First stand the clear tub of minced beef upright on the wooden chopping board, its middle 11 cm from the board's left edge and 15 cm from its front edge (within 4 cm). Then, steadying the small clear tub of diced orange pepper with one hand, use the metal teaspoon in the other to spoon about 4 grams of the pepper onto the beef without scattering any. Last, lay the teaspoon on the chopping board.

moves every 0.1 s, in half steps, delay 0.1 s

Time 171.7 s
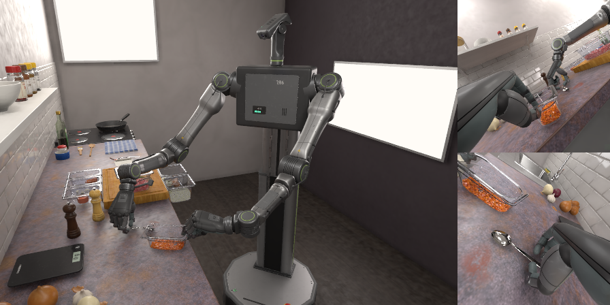C518 R395677534500600500492500400010t521536628i521576630m508552588r489548579l474547571e433621635 L461660501430571512571571496000t519455648i520435649m507447574r488449567l474450560e569614549

R502506502
R504496503i499500500
hold
hold
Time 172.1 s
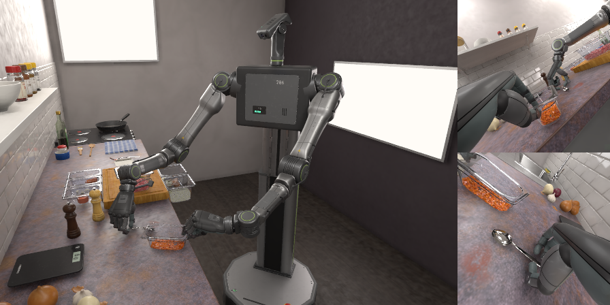C518 R395677534500600500492500400010t521536628i521576629m508552588r489548579l474547571e433621635 L461660501430571512571571496000t519455648i520435649m507447574r488449567l474450560e569614549

R502496500
hold
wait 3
R502494502498500500500
R502496502
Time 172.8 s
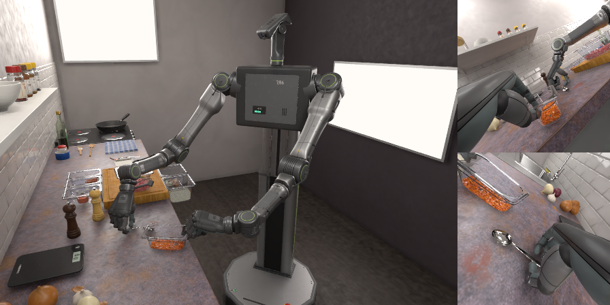C518 R395677534500600500492500400010t521536628i521576630m508552588r489548579l474547571e433621635 L461660501430571512571571496000t519455648i520435649m507447574r488449567l474450560e569614549

R502500502
R504504501
R504506501
R504496501
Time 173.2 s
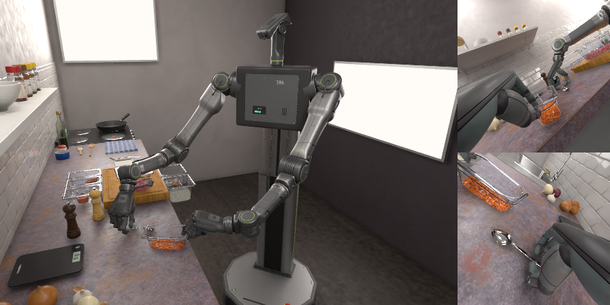C518 R395677534500600499492499400010t521536628i521575629m508552588r489548579l474547571e433621635 L461660501430571512571571496000t519455648i520435649m507447574r488449567l474450560e569614549

hold
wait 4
Ri500499500
Rt500504500i501496500
R502498502i501495500
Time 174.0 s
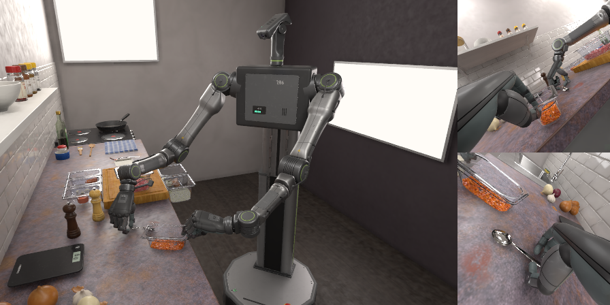C518 R395677534500600500492500400008t521537628i521574630m508552588r489548579l474547571e433621636 L461660501430571512571571496000t519455648i520435649m507447574r488449567l474450560e569614549

Rt500504500i501495500
Ri500495500
R504498501i500495500
Rt500502500i500495500
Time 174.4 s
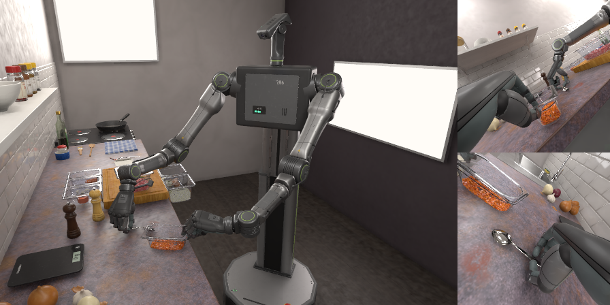C518 R395677534500600499492499400001t521541628i522568630m508552588r489548579l474547571e433621636 L461660501430571512571571496000t519455648i520435649m507447574r488449567l474450560e569614549

R504498501t500504500i501495500
Rt500504500i501495500
Rt500504500
Rt500501499i500499499r500500499l501500499
Rt500503498i500497498m500500496r500500497l501500497
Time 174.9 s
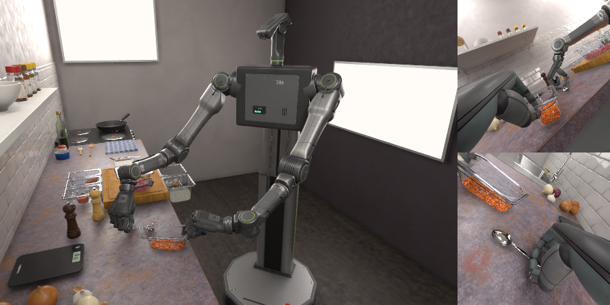C518 R395677534500600499492499400000t521544629i523564630m508552588r489548579l474547571e433621635 L461660501430571512571571496000t519455648i520435649m507447574r488449567l474450560e569614549

Rr500500496
Rt501504498i501496498m500500496l501500497
Rm500500496r500500497l500500497
Rm500500496r500500497
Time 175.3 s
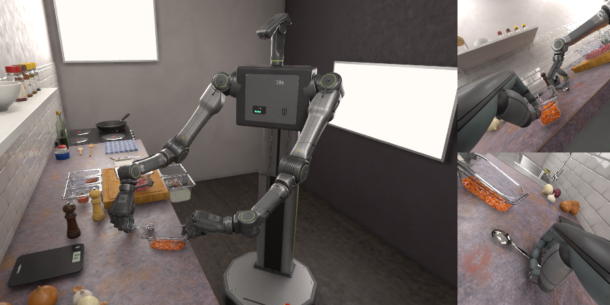C518 R395677534500600500492500400000t521544628i523563629m508552583r489548575l475547567e433621635 L461660501430571512571571496000t519455648i520435649m507447574r488449567l474450560e569614549

Ri500497499m500500496r500500497l500500497
Rm500500496r500501497l501501497
hold
hold
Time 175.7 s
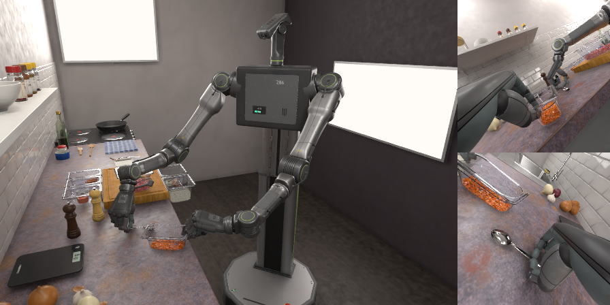C518 R395677534500600500492500400000t521544628i522563629m508552578r489548571l475548564e433621635 L461660501430571512571571496000t519455648i520435649m507447574r488449567l474450560e569614549

Rm500501500r499501498l499501499
Rm500500501r499502499l500501500
Rm500500502r499501501l500500501
Rm500500503
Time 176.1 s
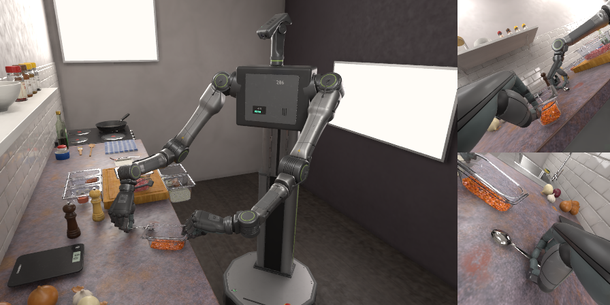C518 R395677534500600500492500400000t521544628i522563629m508552578r488550570l475549563e433621635 L461660501430571512571571496000t519455648i520435649m507447574r488449567l474450560e569614549

Rr500500502l500499502
hold
hold
R502492502 Lt500492498
R502486502
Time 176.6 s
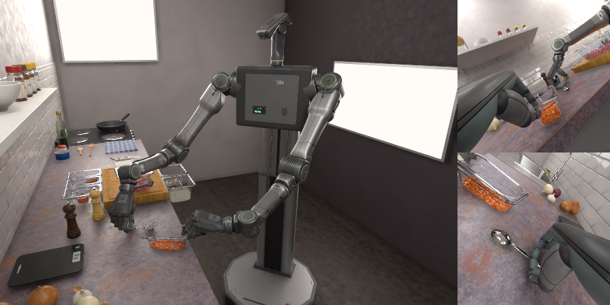C518 R395677534500600500492500400000t521544628i522563629m508552580r488550572l474548565e433621635 L461660501430571512571571496000t519455648i520435649m507447574r488449567l474450560e569614549

R502478502r500500499l501500499
R504476501t500504498m500500499
R504476501r500500498l500501499
R504476501t500504498m500500498l500501499
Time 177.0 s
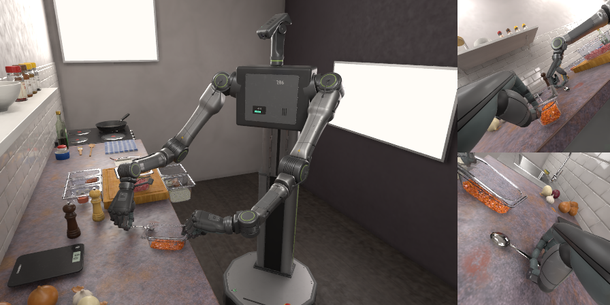C518 R395674534500600500492500400000t521544628i523562629m508552579r488549570l474548564e432621636 L461660501430571512571571496000t519455648i520435649m507447574r488449567l474450560e569614549

R502472500
R502468502r500501499l501500499
R502466502m500500499
R502468500
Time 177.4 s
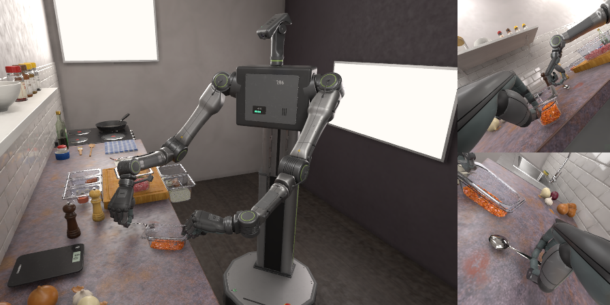C518 R395670534500600499492499400000t520544628i523562629m508553578r488550569l475549563e431620637 L461660501430571512571571496000t519455648i520435649m507447574r488449567l474450560e569614549

R504476501r500500499
hold
Rt501504498
hold
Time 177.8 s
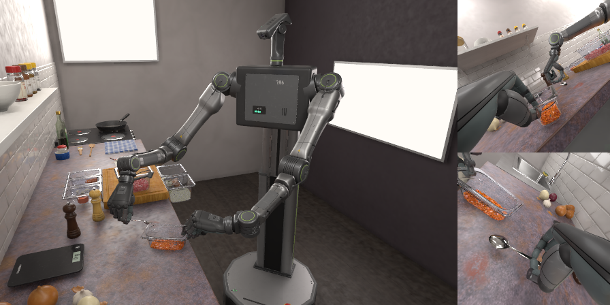C518 R395667534500600499492499400000t521544628i523562629m508553578r488550569l475548563e430619637 L461660501430571512571571496000t519455648i520435649m507447574r488449567l474450560e569614549

hold
R504482501503500505500
R504464499505500509500
R507436495510502514500
R511418494513502518500
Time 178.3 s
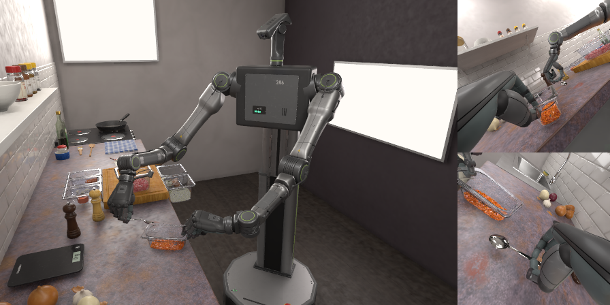C518 R395664534497600501492501400000t521544628i523562629m508553578r488550569l475548563e430619636 L461660501430571512571571496000t519455648i520435649m507447574r488449567l474450560e569614549

R516404488516504525500
R523404481518504529500
R531410470519504533500
R536422461519506535500
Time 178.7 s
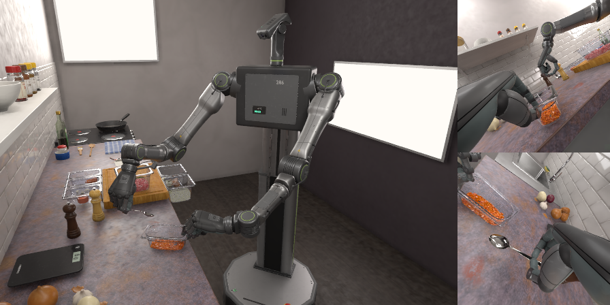C518 R397650532484598509490508401000t521544628i523562629m508553578r488550569l475548563e432618628 L461660501430571512571571496000t519455648i520435649m507447574r488449567l474450560e569614549

R544436452517506537500
R549448447517506537500
R552456441514506539500
R554462442514506539500
